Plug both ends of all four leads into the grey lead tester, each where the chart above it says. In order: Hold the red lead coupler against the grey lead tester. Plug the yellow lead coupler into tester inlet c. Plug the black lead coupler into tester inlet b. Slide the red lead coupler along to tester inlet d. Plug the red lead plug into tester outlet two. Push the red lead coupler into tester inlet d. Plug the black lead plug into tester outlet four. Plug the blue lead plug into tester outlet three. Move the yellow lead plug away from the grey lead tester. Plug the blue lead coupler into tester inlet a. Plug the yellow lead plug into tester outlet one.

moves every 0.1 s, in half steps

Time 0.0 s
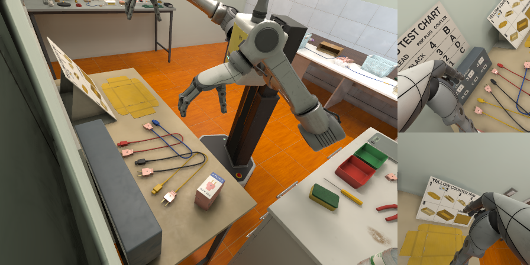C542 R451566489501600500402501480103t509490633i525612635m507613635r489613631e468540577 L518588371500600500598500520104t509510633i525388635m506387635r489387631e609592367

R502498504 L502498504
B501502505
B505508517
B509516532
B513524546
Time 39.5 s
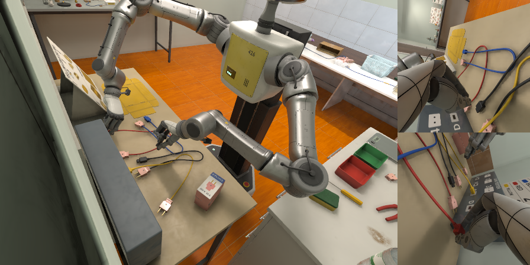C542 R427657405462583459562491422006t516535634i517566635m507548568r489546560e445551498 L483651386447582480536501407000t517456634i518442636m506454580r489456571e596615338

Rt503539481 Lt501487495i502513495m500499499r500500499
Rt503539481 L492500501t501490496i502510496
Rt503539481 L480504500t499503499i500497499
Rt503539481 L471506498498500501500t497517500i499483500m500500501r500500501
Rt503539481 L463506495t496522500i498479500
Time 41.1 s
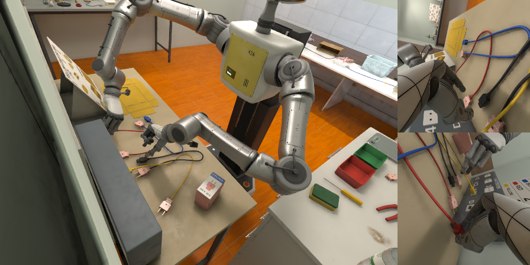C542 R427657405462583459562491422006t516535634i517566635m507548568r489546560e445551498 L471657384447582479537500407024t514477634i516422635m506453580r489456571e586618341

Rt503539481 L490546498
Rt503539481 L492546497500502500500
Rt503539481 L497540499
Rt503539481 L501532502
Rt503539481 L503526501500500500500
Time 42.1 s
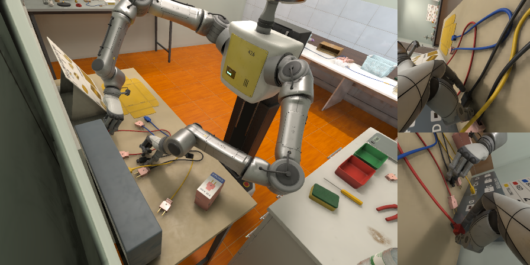C542 R427657405462583459562491422006t516535634i517566635m507548568r489546560e445551498 L470670383447582480536500407024t514477634i516422635m506453580r489456571e586624344

Rt503539481 L499498503
Rt503539481 L495498504
Rt503539481 L496498506
Rt503539481
Rt503539481
Rt503539481 L501498502
Rt503539481
Rt503539481 Lt501497500i500503500
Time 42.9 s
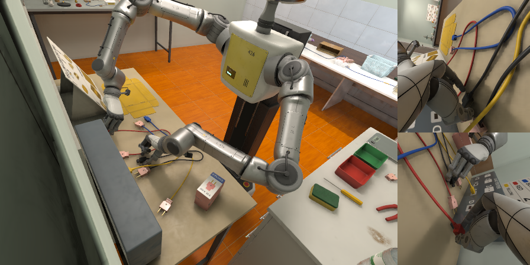C542 R427657405462583459562491422006t516535634i517566635m507548568r489546560e445551498 L469670384447582480536500407024t514477634i516422635m506453580r489456571e585624344

Rt503539481 Lt501495500i500504500
Rt503539481 Li500504500
Rt503539481 Lt501497500i500504500
Rt503539481 Lt501497500i500504500
Rt503539481 Li500504500
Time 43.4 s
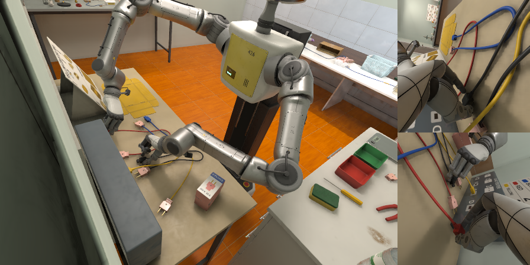C542 R427657405462583459562491422006t516535634i517566635m507548568r489546560e445551498 L469670384447582480536500407016t515472634i517426635m506453580r489456571e585624344

Rt503539481 Lt501497500i500504500
Rt503539481 Li500504500
Rt503539481 Lt501497500i500504500
Rt503539481 Li500505500
Rt503539481 Lt500497501i500505500
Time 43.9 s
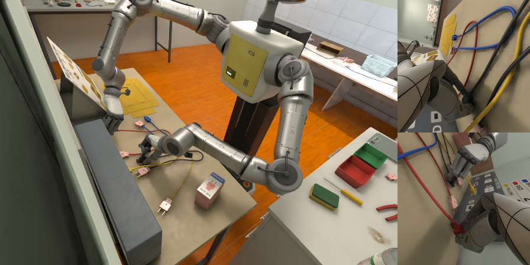C542 R427657405462583459562491422006t516535634i517566635m507548568r489546560e445551498 L469670384447582480536500407010t515469634i517432636m506453580r489456571e585624344

Rt503539481 Lt500495499i501507498
Rt503539481 Lt502478492i504522491m500500497r500500497
Rt503539481 Lt504463483i507535482
Rt503539481 Lt505458479i507538478m500500496r500500497
Rt503539481 Lt505459480i507539478m500500497r500500497
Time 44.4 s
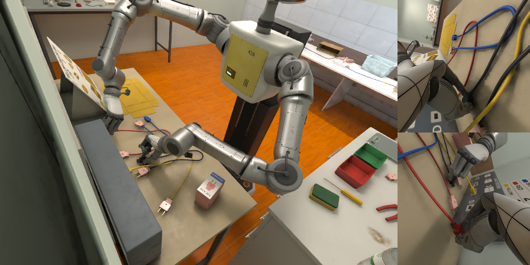C542 R427657405462583459562491422006t516535634i517566635m507548568r489546560e445551498 L469670384447582480536500407006t516466633i517435635m507453577r489456568e585624344

Rt503539481 Lt505459480i508539478m500500497r500500497
Rt503539481 Lt505460480m500500497r500500497
Rt503539481 Lt505460480m500500497r500500497
Rt503539481 L503492503t505460480m500500497r500499497
Rt503539481 L507482506t505460480m500500497r500499497
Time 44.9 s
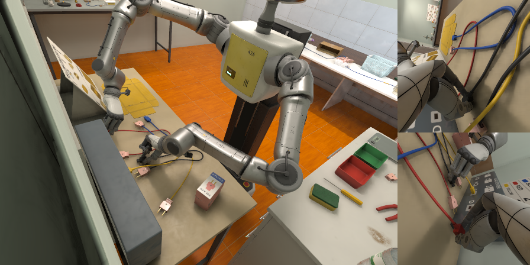C542 R427657405462583459562491422006t516535634i517566635m507548568r489546560e445551498 L469669384447582480536500407006t516466633i517435635m507452572r489456564e585624344

Rt503539481 L513468510t505460480m500500497
Rt503539481 L522454514t505460480m500500497r500499498
Rt503539481 L533444520500498500500t505460480m500499497
Rt503539481 L545434524500496500500t505460480r500499499
Rt503539481 L557434510499494498500t505460480r500499499
